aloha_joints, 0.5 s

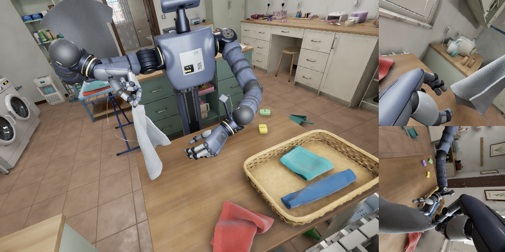R joints 125 78 -102 98 135 -73 -95, 496 -328 343, 60 16 -79, -26 97 0, 0, tips 16 45 124, 28 51 126, 6 44 123, -10 43 56, -22 42 51. L joints 53 1 -49 67 89 -51 22, 552 -198 141, -51 -75 -42, -83 56 1, 36, tips 15 -21 124, 24 -72 125, 6 -72 125, -10 -40 66, -21 -39 60. Torso joints 702. Base. Camera 1017 -300 584, -78 19 -59, 34 93 -15
[0.923, 0.023, -0.855, 1.165, 1.557, -0.893, 0.383, 0.37, 0.015, -0.021, 0.124, 0.024, -0.072, 0.125, 0.006, -0.072, 0.125, -0.010, -0.040, 0.066, -0.021, -0.039, 0.060, 2.187, 1.363, -1.777, 1.716, 2.361, -1.277, -1.666, 0.00, 0.016, 0.045, 0.124, 0.028, 0.051, 0.126, 0.006, 0.044, 0.123, -0.010, 0.043, 0.056, -0.022, 0.042, 0.051, 0.702, 0.000, 0.000, 0.000]

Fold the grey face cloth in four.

[0.939, -0.001, -0.845, 1.111, 1.580, -0.910, 0.330, 0.37, 0.015, -0.021, 0.124, 0.024, -0.072, 0.125, 0.006, -0.072, 0.125, -0.010, -0.040, 0.065, -0.021, -0.039, 0.059, 2.186, 1.364, -1.777, 1.714, 2.363, -1.278, -1.669, 0.00, 0.018, 0.070, 0.112, 0.020, 0.037, 0.120, 0.004, 0.036, 0.118, -0.010, 0.043, 0.056, -0.021, 0.042, 0.051, 0.702, 0.000, 0.000, 0.000]
